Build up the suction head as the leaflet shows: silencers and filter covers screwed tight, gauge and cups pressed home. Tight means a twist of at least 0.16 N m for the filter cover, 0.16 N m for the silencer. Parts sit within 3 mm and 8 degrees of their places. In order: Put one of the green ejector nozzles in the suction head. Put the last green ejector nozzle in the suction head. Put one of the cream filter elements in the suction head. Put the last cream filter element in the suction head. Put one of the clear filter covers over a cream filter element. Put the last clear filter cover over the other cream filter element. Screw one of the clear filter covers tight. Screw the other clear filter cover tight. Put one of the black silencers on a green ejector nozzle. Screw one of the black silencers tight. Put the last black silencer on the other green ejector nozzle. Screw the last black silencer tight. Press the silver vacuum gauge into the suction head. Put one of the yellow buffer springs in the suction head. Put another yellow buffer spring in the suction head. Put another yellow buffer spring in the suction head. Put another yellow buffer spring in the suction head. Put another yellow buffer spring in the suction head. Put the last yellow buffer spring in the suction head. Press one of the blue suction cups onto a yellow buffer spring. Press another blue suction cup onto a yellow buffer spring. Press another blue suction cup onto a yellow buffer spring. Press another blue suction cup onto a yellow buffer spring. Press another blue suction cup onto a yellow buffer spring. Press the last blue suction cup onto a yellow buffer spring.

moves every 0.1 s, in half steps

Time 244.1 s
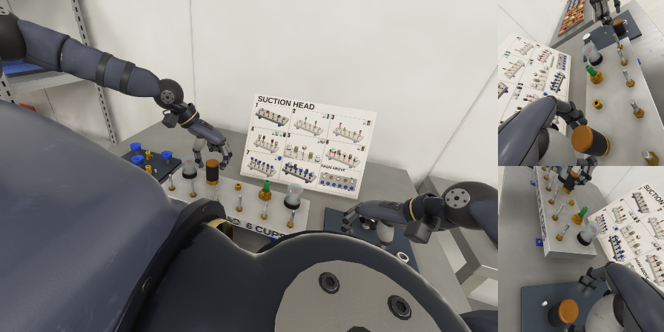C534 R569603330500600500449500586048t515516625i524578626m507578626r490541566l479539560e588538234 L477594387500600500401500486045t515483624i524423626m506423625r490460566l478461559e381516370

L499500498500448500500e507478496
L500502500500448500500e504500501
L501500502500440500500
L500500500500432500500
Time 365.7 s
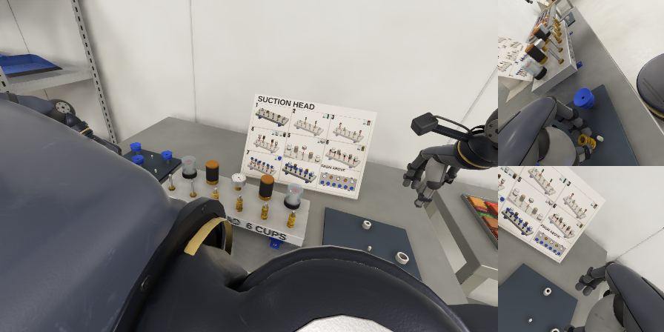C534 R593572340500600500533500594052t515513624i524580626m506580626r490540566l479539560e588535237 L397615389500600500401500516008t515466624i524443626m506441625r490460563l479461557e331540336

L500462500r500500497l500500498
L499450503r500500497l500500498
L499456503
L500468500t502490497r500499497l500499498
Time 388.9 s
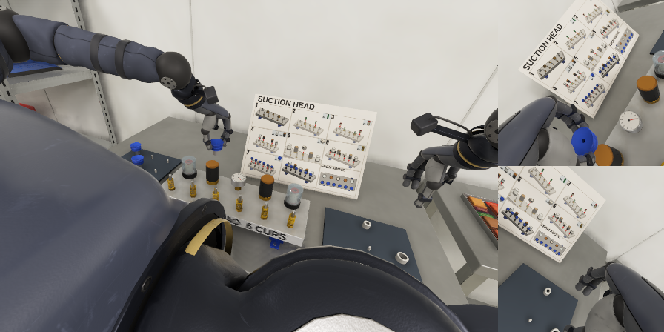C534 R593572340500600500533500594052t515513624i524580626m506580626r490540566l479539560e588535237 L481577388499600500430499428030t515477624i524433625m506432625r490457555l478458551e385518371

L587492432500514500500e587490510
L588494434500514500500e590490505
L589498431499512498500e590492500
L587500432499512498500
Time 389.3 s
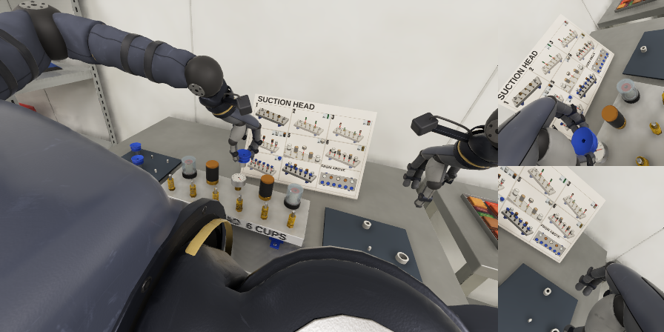C534 R593572340500600500533500594052t515513624i524580626m506580626r490540566l479539560e588535237 L502576371500600500423500436030t515477624i524433625m506432625r490457555l478458551e404516372

L585502432500514500500
R499500498 L583506433502514499500
L583510431501512497500e590504479
L582518434499512498500e587510476
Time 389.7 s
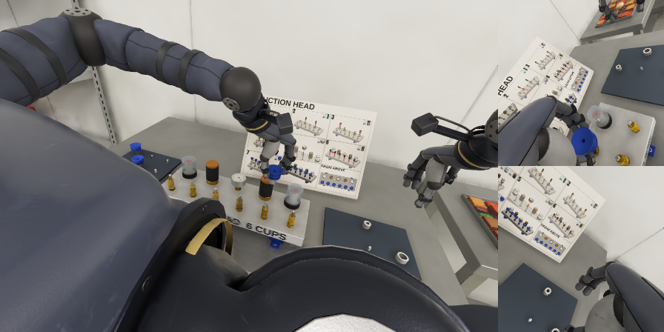C534 R593572340500600500533500594052t515513624i524580626m506580626r490540566l479539560e588535237 L521577356500600500417500444030t515477624i524433625m506432625r490457555l478458551e424516369

L575526440500512500500e579530479
L550534459t501485497i499509498m500506498e555550488
L521536481t501483496i499510498m500507498e523560501
L504528494t501482495i499510497e508548504
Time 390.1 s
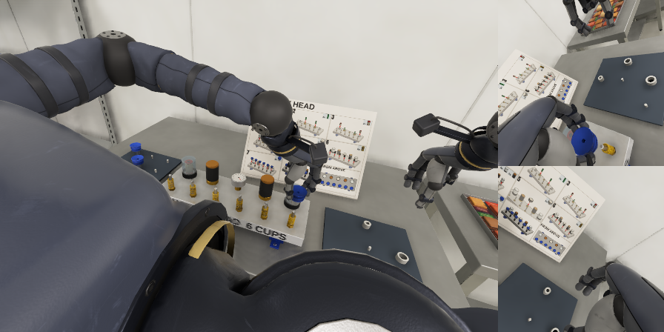C534 R593572340500600500533500594052t515513624i524580626m506580626r490540566l479539560e588535237 L532583347499600500414499449030t515477624i524433625m506432625r490457555l478458551e437526366

L499516498t501487497i499508498m500505498e501534504
L499508498e503524501
L501506497e497520503
hold
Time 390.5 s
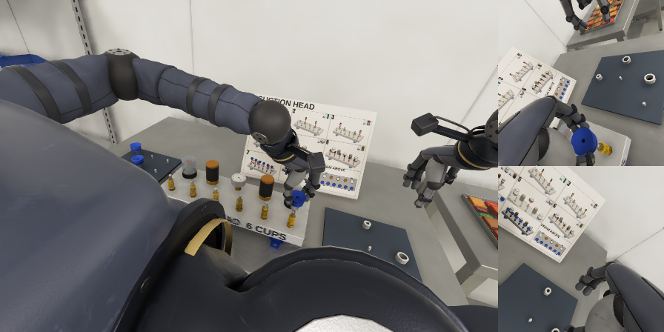C534 R593572340500600500533500594052t515513624i524580626m506580626r490540566l479539560e588535237 L532586346500600500414500449030t514477624i524433625m506432625r490457555l478458551e437532367

hold
hold
L498500501
hold
hold
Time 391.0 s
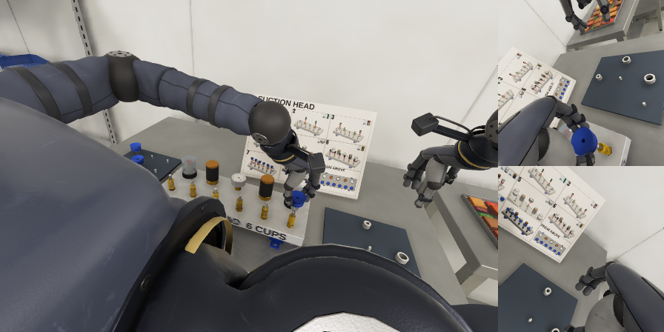C534 R593572340500600500533500594052t515513624i524580626m506580626r490540566l479539560e588535237 L533587346500600500414500449030t514477624i524433625m506432625r490457555l478458551e437532367

L500500500496500499500
L498500501494500500500
L498502501494500500500
L498502501494500500500t503487498
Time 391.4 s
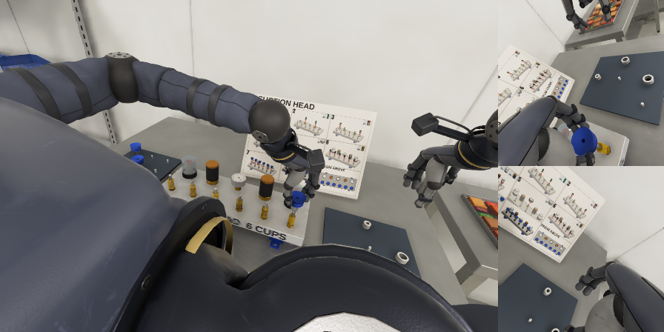C534 R593572340500600500533500594052t515513624i524580626m506580626r490540566l479539560e588535237 L532587346500600496414498449030t514477624i524433625m506432625r490457555l478458551e436533367

L500502500
L500502500496500499500
L502504499
L500506500
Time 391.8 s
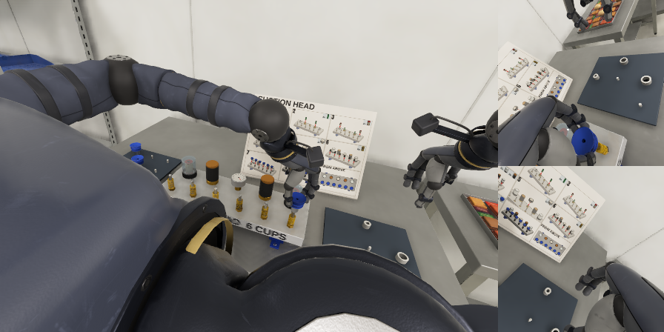C534 R593572340500600500533500594052t515513624i524580626m506580626r490540566l479539560e588535237 L533588346500600493414497449030t515478624i524433625m506432625r490457555l478458551e436534367

L499506498
L499506498
L500508500
L500510500e501518502
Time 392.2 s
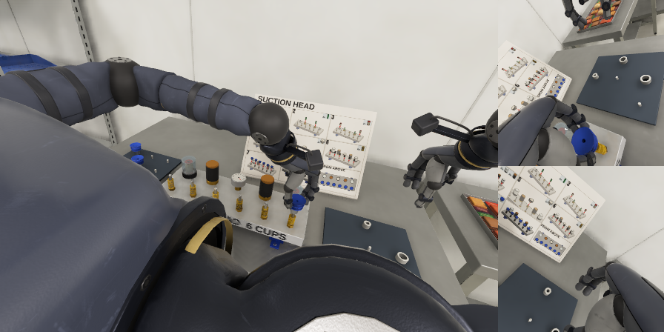C534 R593572340500600500533500594052t515513624i524580626m506580626r490540566l479539560e588535237 L533589346500600493414497449030t515478624i524433625m506432625r490457555l478458551e436535367

Le500516500
hold
hold
hold
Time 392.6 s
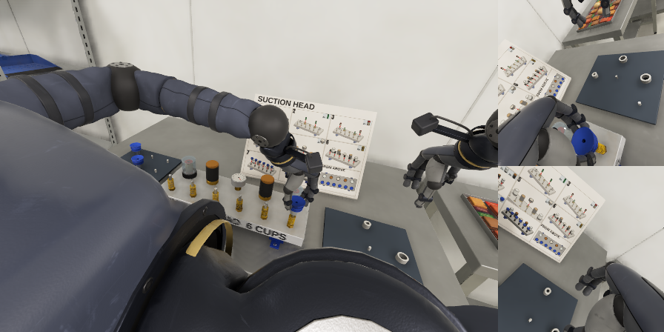C534 R593572340500600500533500594052t515513624i524580626m506580626r490540566l479539560e588535237 L533590346500600493414497449030t515478624i524433625m506432625r490457555l478458551e436537367

L500504500
L500510500
L501514502
L501514502t501486497m500504499
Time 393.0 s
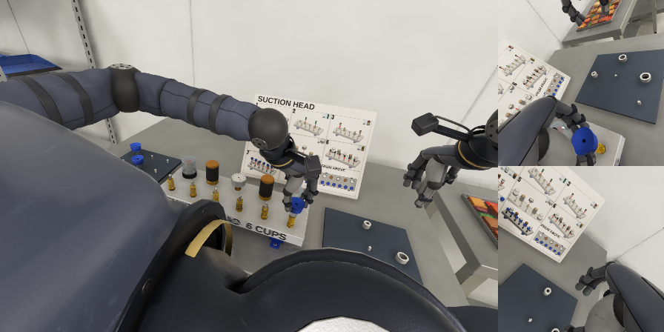C534 R593572340500600500533500594052t515513624i524580626m506580626r490540566l479539560e588535237 L533592346500600493414497449030t515478624i524433625m506432625r490457555l478458551e436538367

L500514500e496514501
L498514501t501484496i498509497m500504499e498522501
Re500498500 L500512500t501482496m500505499e497528499
Lt502480495i498510497m500507498e499524498
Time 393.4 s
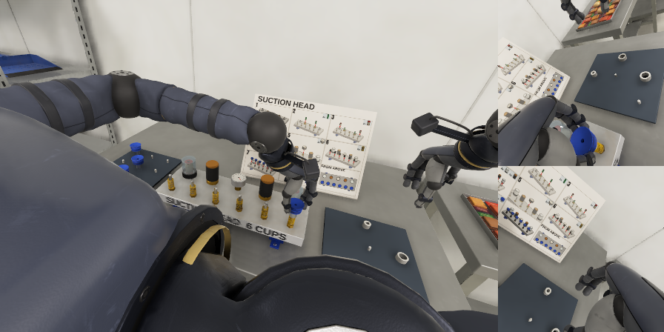C534 R592572340500600500533500594052t515513624i524580626m506580626r490540566l479539560e588536237 L533593346501600493414497449029t514477624i524434625m506433625r490457555l478458551e436542367

L501504502
L500498500
L500496500
L498494501t502484496i499509498m500505499
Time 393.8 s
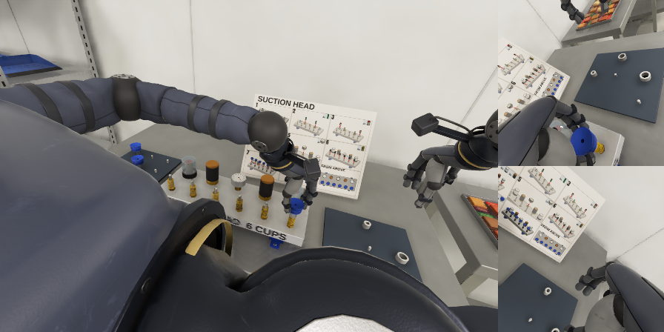C534 R593572340500600500533500594052t515513624i524580626m506580626r490540566l479539560e588535237 L533593346500600493414497449029t514477624i524434625m506433625r490457555l478458551e436543367

Lt502486497i499507498m500503499
Lt501485497i499509498m500505499
R498498501 Lt501483496i498510497m499506498
Lt502481495i498511497m499507498
Lt501485497i499508498m500505498
Lt500495499i500503499m501502499
Lt500501500i500499500m501499500
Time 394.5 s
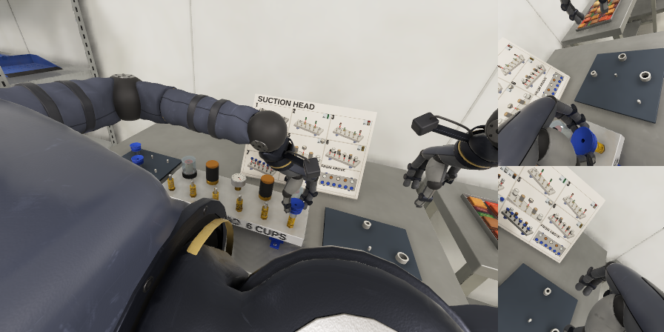C534 R593572340500600500533500594052t515513624i524580626m506580626r490540566l479539560e588535237 L533592346500600493414497449030t515477624i524433625m506432625r490457555l478458551e435543367

L498498501t500502500i500498500m500498500
Lt500503500i500497500m500496500
Lt500504500i500496500m500496500
L500500500t500507500i500491500m500491500r500501504l500502503
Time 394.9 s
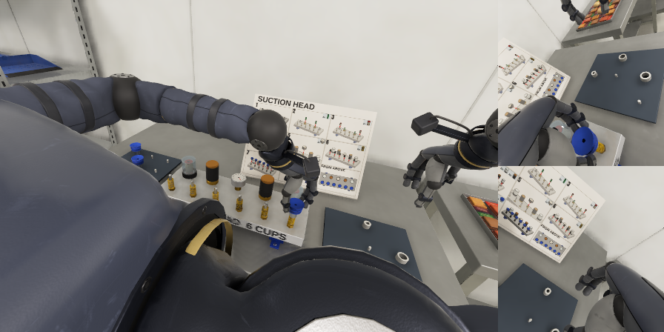C534 R593572340500600500533500594052t515513624i524580626m506580626r490540566l479539560e588535237 L532592346500600493414497449037t515481624i525429625m507428625r490457555l478458551e435542367

Lt500505500i499492500m500493500l500501503
Lt500502500r500502507l500501504
Lr500501503
Lr500500502l501502504
